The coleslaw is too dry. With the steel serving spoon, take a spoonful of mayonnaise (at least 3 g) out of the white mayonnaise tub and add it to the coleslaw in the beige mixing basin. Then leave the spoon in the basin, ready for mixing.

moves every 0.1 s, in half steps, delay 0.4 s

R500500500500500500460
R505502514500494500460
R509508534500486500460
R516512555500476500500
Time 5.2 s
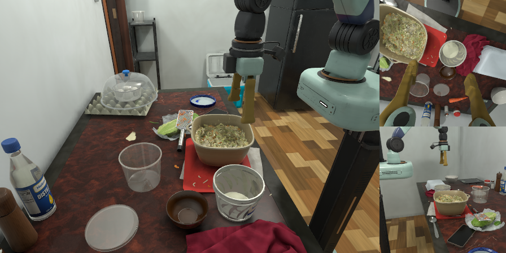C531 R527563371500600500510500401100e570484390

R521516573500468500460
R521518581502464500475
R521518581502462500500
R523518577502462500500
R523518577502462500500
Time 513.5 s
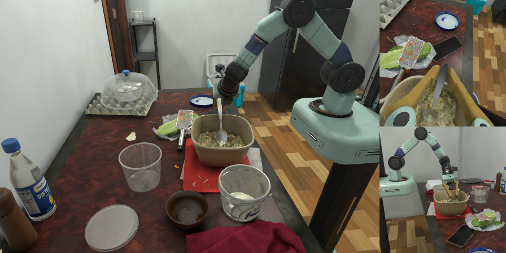C531 R524598451490576564599508506014e562514409

R500502500
hold
hold
hold
hold
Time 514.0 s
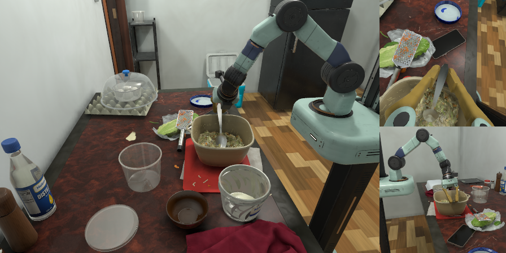C531 R524603452490578561599509506014e560516411

hold
hold
R500500500500500500536
hold
hold
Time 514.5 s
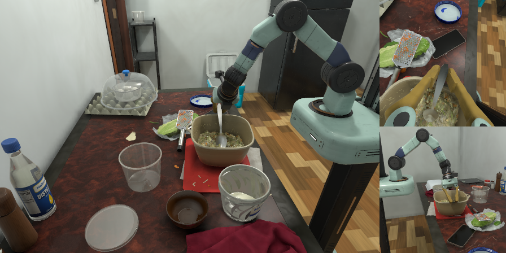C531 R524603452490578561599509506014e560516411

hold
hold
hold
R500498500
R500484488
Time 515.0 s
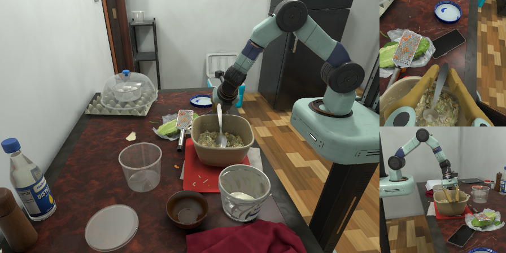C531 R524603452490578561599509506028e560516411

R501466476
R501446468
R499430468
R499420474
R501418480
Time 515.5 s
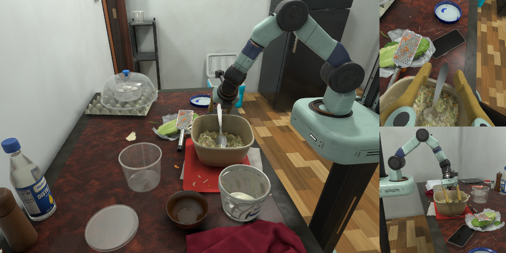C531 R524602451490578561599509506050e561515410

R501416482
R501418484
R502430488
R500448492
R500472498
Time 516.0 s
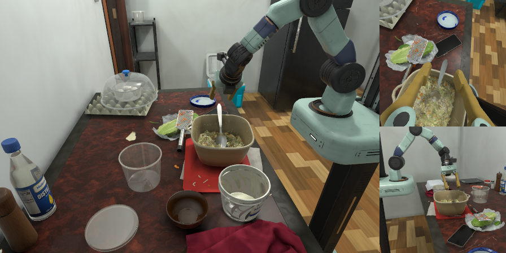C531 R524583443489578561599509506050e571506406

hold
hold
hold
hold
hold
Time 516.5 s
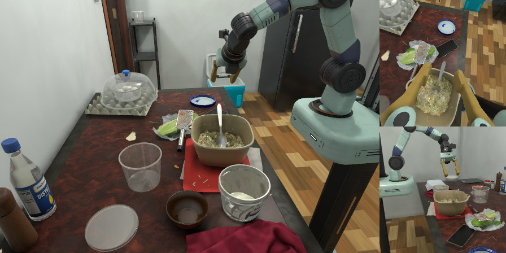C531 R525567440489578561599509506050e578502404

hold
hold
hold
hold
hold
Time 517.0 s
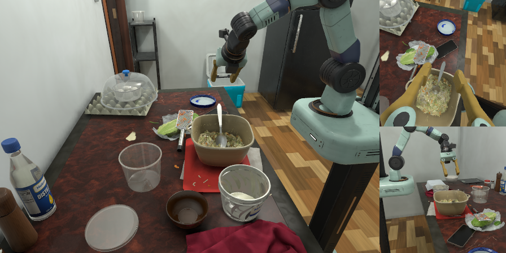C531 R525567440490578561599509506050e578502404

hold
hold
hold
hold
hold
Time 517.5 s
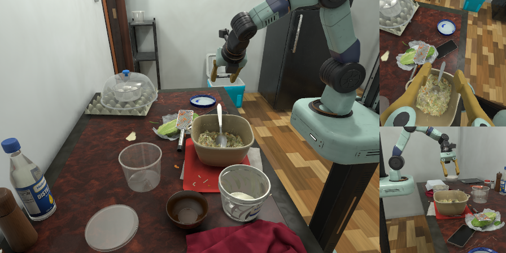C531 R525567440490578561599509506050e578502404

hold
hold
hold
hold
hold
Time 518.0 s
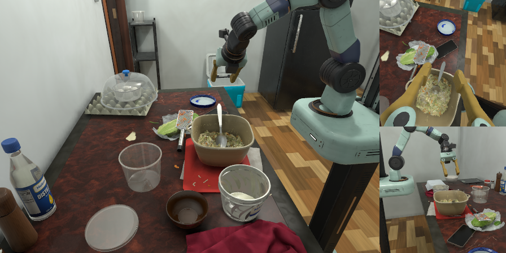C531 R525567440490578561599509506050e578502404

hold
hold
hold
hold
hold
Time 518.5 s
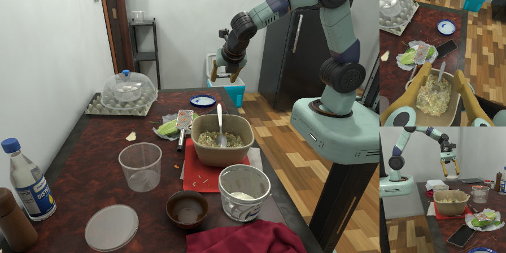C531 R525567440490578561599509506050e578502404

hold
hold
hold
hold
hold
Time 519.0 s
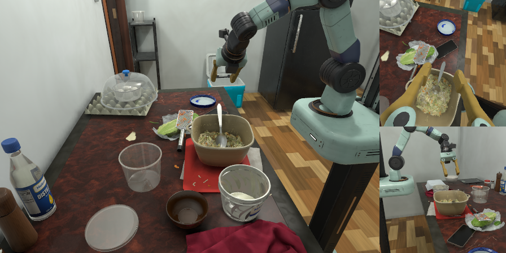C531 R525567440490578561599509506050e578502404

hold
hold
hold
hold
hold
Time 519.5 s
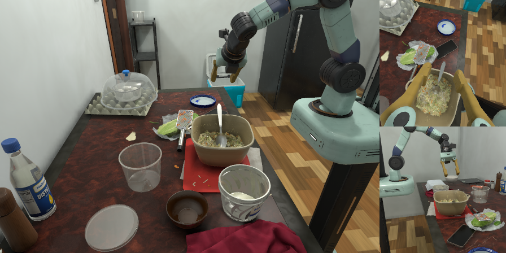C531 R525567440490578561599509506050e578502404

hold
hold
hold
hold
hold
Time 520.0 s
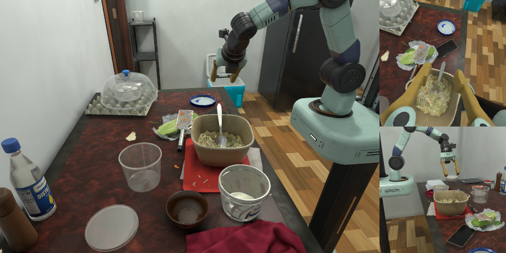C531 R525567440490578561599509506050e578502404

hold
hold
hold
hold
hold
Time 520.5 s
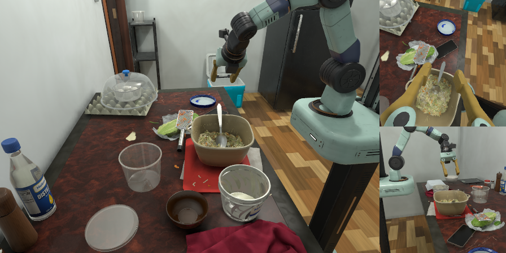C531 R525567440490578561599509506050e578502404

hold
hold
hold
hold
hold
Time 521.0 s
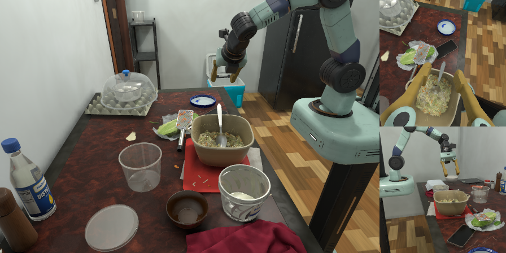C531 R525567440490578561599509506050e578502404

hold
hold
hold
hold
hold
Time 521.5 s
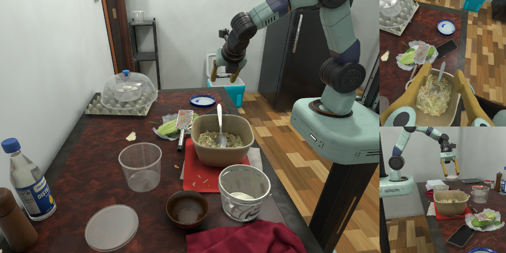C531 R525567440490578561599509506050e578502404

hold
hold
hold
hold
hold
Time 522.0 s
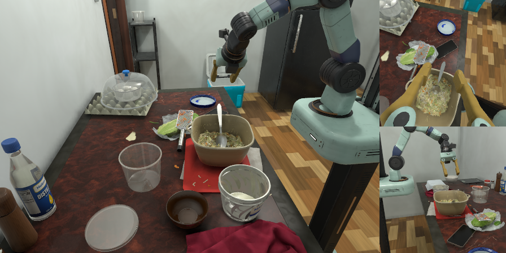C531 R525567440490578561599509506050e578502404

done
